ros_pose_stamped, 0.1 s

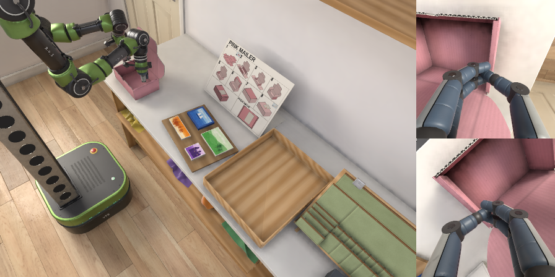R 498 -106 103, 17 31 -93, 51 78 36, 0, tips 0 1 141, 12 0 144, -12 0 144. L 500 84 98, -1 -21 -98, 3 98 -21, 0, tips 0 -1 142, 12 -1 144, -12 -1 144. Base. Camera 9 -1153 1089, 40 45 -80, 77 -63 4
right_pose: {position: {x: 0.4983, y: -0.1063, z: 0.1034}, orientation: {x: 0.278, y: 0.943, z: 0.177, w: 0.039}}
right_gripper: {position: 0.0000}
right_thumb: {thumb_x: 0.0000, thumb_y: 0.0008, thumb_z: 0.1415}
right_index: {index_x: 0.0115, index_y: 0.0005, index_z: 0.1443}
right_middle: {middle_x: -0.0115, middle_y: 0.0003, middle_z: 0.1444}
left_pose: {position: {x: 0.4996, y: 0.0844, z: 0.0982}, orientation: {x: -0.015, y: -0.995, z: 0.103, w: 0.003}}
left_gripper: {position: 0.0000}
left_thumb: {thumb_x: 0.0000, thumb_y: -0.0006, thumb_z: 0.1417}
left_index: {index_x: 0.0115, index_y: -0.0007, index_z: 0.1443}
left_middle: {middle_x: -0.0115, middle_y: -0.0007, middle_z: 0.1444}
base: {forward: 0.0000, left: 0.0000, turn_left: 0.000}

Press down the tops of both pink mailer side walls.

right_pose: {position: {x: 0.4962, y: -0.1116, z: 0.1020}, orientation: {x: 0.191, y: 0.970, z: 0.147, w: 0.021}}
right_thumb: {thumb_x: 0.0000, thumb_y: 0.0207, thumb_z: 0.1285}
right_index: {index_x: 0.0115, index_y: -0.0172, index_z: 0.1339}
right_middle: {middle_x: -0.0115, middle_y: -0.0173, middle_z: 0.1340}
left_pose: {position: {x: 0.4997, y: 0.0844, z: 0.0978}, orientation: {x: -0.015, y: -0.995, z: 0.103, w: 0.003}}
left_thumb: {thumb_x: 0.0000, thumb_y: -0.0199, thumb_z: 0.1284}
left_index: {index_x: 0.0115, index_y: 0.0167, index_z: 0.1345}
left_middle: {middle_x: -0.0115, middle_y: 0.0167, middle_z: 0.1347}
base: {forward: 0.0000, left: -0.0001, turn_left: 0.000}
